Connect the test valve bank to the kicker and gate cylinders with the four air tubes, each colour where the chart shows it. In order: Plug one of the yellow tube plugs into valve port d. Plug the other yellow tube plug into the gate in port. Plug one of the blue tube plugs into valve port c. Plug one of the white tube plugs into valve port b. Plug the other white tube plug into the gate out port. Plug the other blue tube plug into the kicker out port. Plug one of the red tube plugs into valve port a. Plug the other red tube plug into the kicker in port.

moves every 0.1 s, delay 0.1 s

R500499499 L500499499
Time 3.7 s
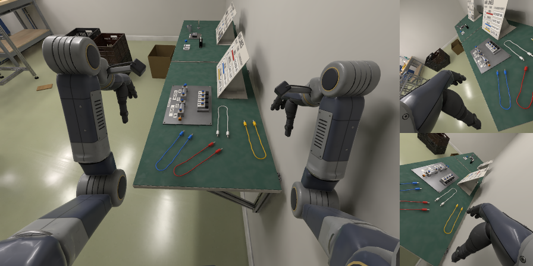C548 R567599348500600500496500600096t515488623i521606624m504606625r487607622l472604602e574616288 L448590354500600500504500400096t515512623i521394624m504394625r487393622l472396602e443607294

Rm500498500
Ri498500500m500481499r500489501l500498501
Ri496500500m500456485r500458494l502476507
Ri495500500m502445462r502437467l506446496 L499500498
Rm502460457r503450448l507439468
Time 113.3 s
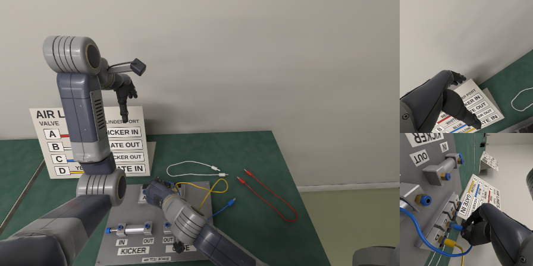C548 R471652317506561579400499508000t514539624i516556625m506544570r490540562l479539556e557638237 L448590354500600500504500400096t515512623i521394624m504394625r487393622l472396602e443607294

R502507499m500500497r500501498l500501498
R502508499499500499500
R502509499
R502509499
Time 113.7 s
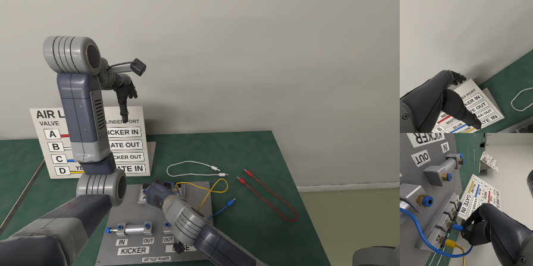C548 R471653317506561579400499508000t513539624i516556625m506544567r490541560l479540554e558638237 L448590354500600500504500400096t515512623i521394624m504394625r487393622l472396602e443607295

R502510499
R503511500
R503510500
R503510500
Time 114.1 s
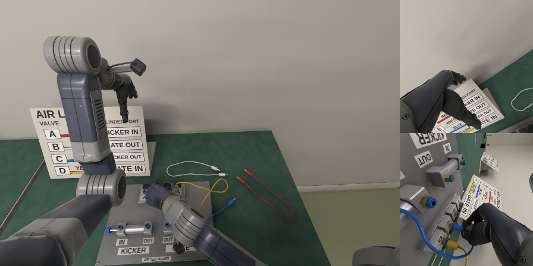C548 R471654317506561579400499508000t513539623i516556625m506544567r490541560l479540554e558638237 L448590354500600500504500400096t515512623i521394624m504394625r487393622l472396602e443607295

R503511500
R503512500
R503513500
R500500500500500500500
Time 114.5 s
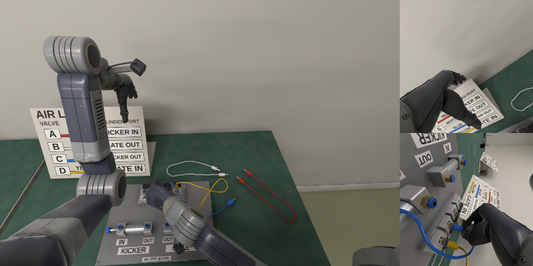C548 R470655318505560580400498508000t512539623i516556625m506544567r490541560l479540554e558638237 L448590355500600500504500400096t515512623i521394624m504394625r487393622l472396602e443607295

R502500500499500499500
hold
hold
hold
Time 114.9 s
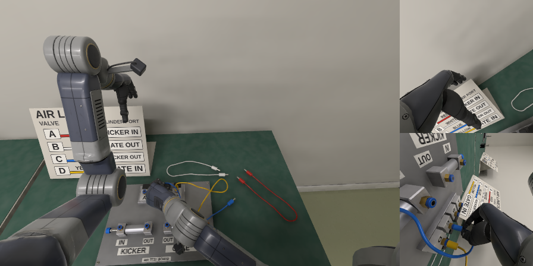C548 R471654317505561579400499508000t514539624i516556625m506544567r490541560l479540554e558638236 L448590354500600500504500400096t515512623i521394624m504394625r487393622l472396602e443607294

hold
hold
R502503500499500499500
R502504500t502503499i501496499m500500501r500500501l500500501
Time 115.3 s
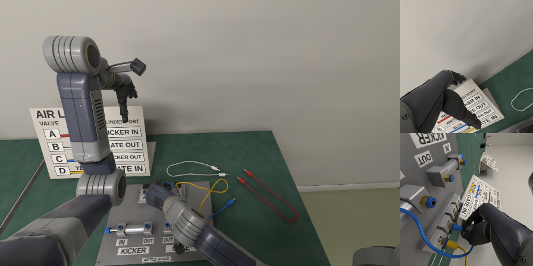C548 R471654317505561579400499508000t513539624i516556625m506544567r490541560l479540554e558638236 L448590354500600500504500400096t515512623i521394624m504394625r487393622l472396602e443607294

R502507500499501499500t502497500i500501500m500499503r500500502l500500502
R503510500t501493501i499506500m500500505r500498504
R503511500t502492501i499507500m500500505l500500502
R502510501t503493501m500499503r500499503
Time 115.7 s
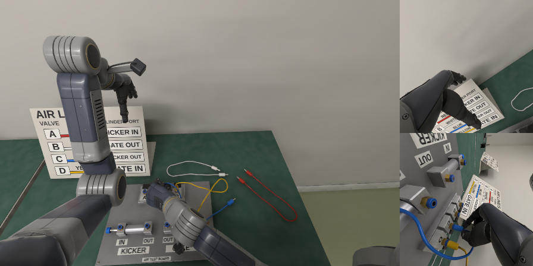C548 R471656317506561579400500508003t513534624i515561625m506544571r490540563l479540556e558638236 L448590354500600500504500400096t515512623i521394624m504394625r487393622l472396602e443607295

Rt501497500i500503500m500500502l500500502
Ri500501500
Rt500501500r500501501
Ri500499500l500499501
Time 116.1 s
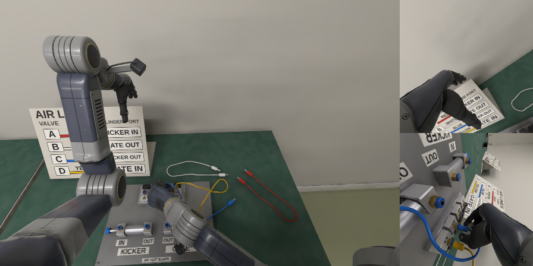C548 R471658317507561579400500508009t515530624i515564625m507544574r490539565l478540558e558638236 L448590354500600500504500400096t515512623i521394624m504394625r487393622l472396602e443607294

Rt500504500i500497500l501499502
Rt500505500i500496500
Rt499505500i500496500
Rt500505500i499500500
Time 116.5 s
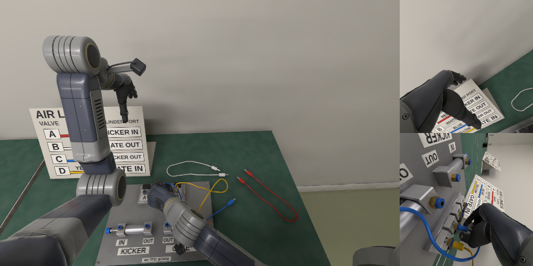C548 R471658317507561579400500508004t515534625i515562626m507544574r490540566l479539560e558638236 L448590354500600500504500400096t515512623i521394624m504394625r487393622l472396602e443607294

Rt500501499i500498499
Rt501506498i501493498m500500499r500500499l500500499
Rt501511496i502487496m500500497r500500497l500500497
Rt501514495i502485495
Rm500500497r500500497l501500497
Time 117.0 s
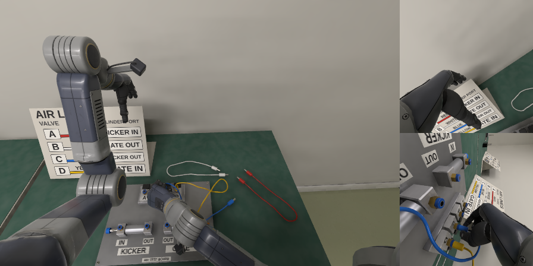C548 R471658317507561579400500508001t515536624i516560625m507544571r490540563l479539557e558638236 L448590354500600500504500400096t515512623i521394624m504394625r487393622l472396602e443607294

Rm500500497r500500497l501500498
Rm500500497l500500498
Rm500500497r500500497l500500498
hold
Rm500500497r500501497l500501498
hold
R501499499m500500497l500501498
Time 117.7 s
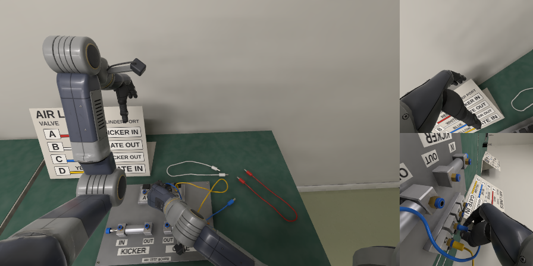C548 R471658317507561579400500508001t515536624i516560625m507544566r491541558l479540553e558638236 L448590354500600500504500400096t515512623i521394624m504394625r487393622l472396602e443607294

R501498499m500500497r499501499
R501497499
hold
R501496499m500501499r500501499l500501499
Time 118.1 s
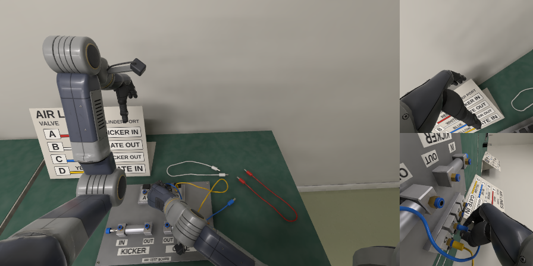C548 R471658317507562578400500508001t516536624i516560625m507544563r490541557l479541552e559638236 L448590354500600500504500400096t515512623i521394624m504394625r487393622l472396602e443607294

hold
hold
R500498499t500509497i502490497r500501499
R500500498t500503499i501497499r499500500
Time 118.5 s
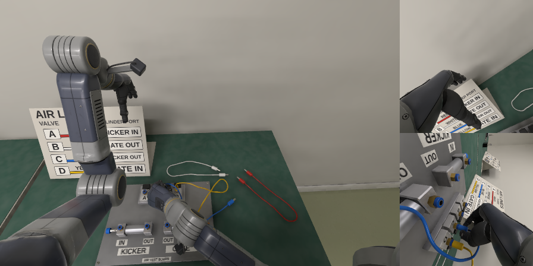C548 R471657317507562578400500508001t517536624i516560625m507545562r490542556l478542551e558638236 L448590354500600500504500400096t515512623i521394624m504394625r487393622l472396602e443607294

R501499497t500499500i500501500r500499500
R501498495t500498500i499502500
R499495488t500497500i499503500
R499493482t500497500
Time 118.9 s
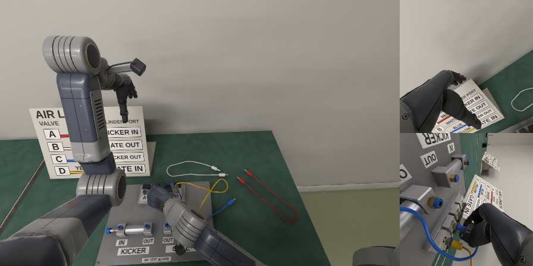C548 R471656315507561579400500508005t517534624i515562625m507545562r490541556l478542551e559638236 L448590354500600500504500400096t515512623i521394624m504394625r487393622l472396602e443607294

R499490483499501501500t500496500m500499503r500499502l500499502
R499487487499503503500t499497500r500499505l501498503
R499484490499505505500m500499507l501498505
R500482492498506506500t499499500m500499504l500499503
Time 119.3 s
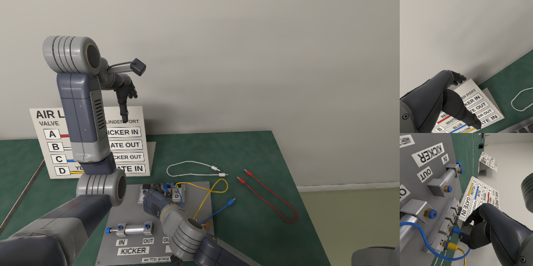C548 R470651309507563578401496512009t516530624i515565625m507544566r490540560l479540554e560638235 L448590354500600500504500400096t515512623i521394624m504394625r487393622l472396602e443607294

R500480494498507506500t499499500r500500502
R500478496498507506500m499499504r500500502l500500502
R500476497498507506500r500500502
R499476497498506506500r500500502
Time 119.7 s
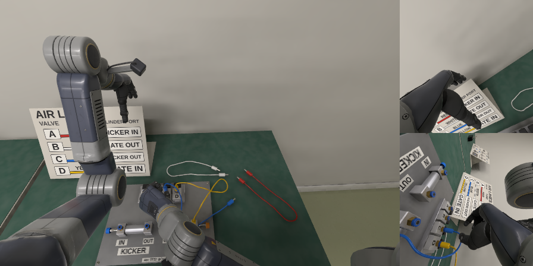C548 R470642308509566575404487523009t515529624i515565626m506542571r490540563l478539557e558638237 L448590354500600500504500400096t515512623i521394624m504394625r487393622l472396602e443607294

R499484498499504504500m500500502r500500502l500500502
Rm500501502r500500502
R501499499500500500500r500500502
Rl501500501
Rm500501501
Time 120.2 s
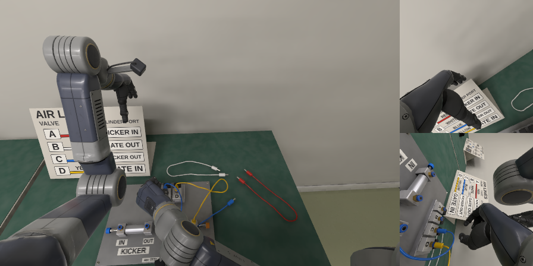C548 R470638307509567574405484526009t515529624i515565626m506543573r490540566l478539559e556638238 L448590354500600500504500400096t515512623i521394624m504394625r487393622l472396602e443607294

hold
Li499500500m500507500r500502500
Li497500500m500533494r500520501l501508504
Li495500500m501555473r501551487l503537506
Li495500500m502550457r502562457l507561486
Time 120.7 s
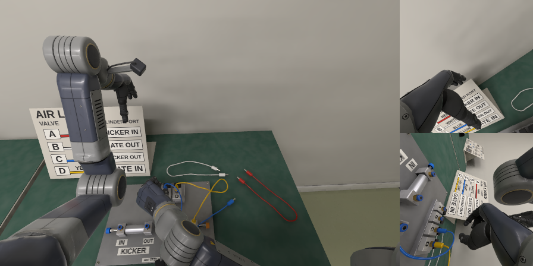C548 R470638307509567573405484526010t515529624i515565626m506544574r490540566l479539559e556638238 L448590354500600500504500400091t515512623i519394624m504417622r487407623l472401605e443607294

Lm502527461r502541448l506553460
Lr502514463l504526456
Lm500503492r501501487l500503474
Lm500500495l500500492
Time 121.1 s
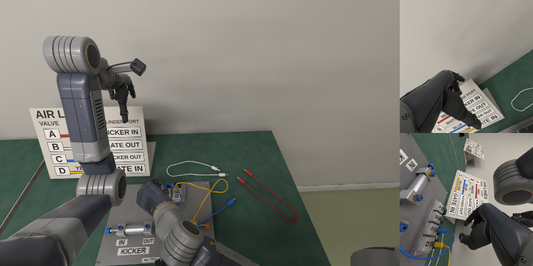C548 R470638307509567574405484526010t515529624i515565626m506544574r490540566l479539559e556638238 L448590354500600500504500400072t515512623i515395624m506456579r490460570l479462567e443607294

Lm500500496r500500496l501500495
hold
Lr500500498l500500498
Lr500500499l500499499
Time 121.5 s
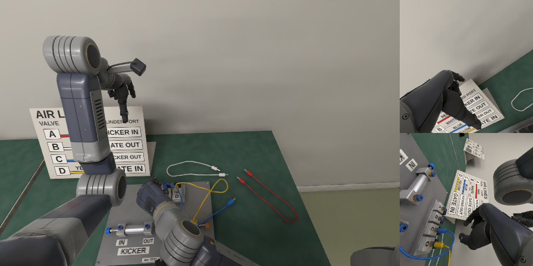C548 R470638307509567574405484526010t515529624i515565626m506544574r490540566l479539559e556638238 L448590354500600500504500400072t515512623i515395624m506457574r490460566l479461560e443607294

hold
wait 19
R504498500499502502500t500497500i500503500 Lt500497501i500508502
R508495501498505505500 Lt500489502i500517502
R513492502498508508500 Lt500489501i500516501
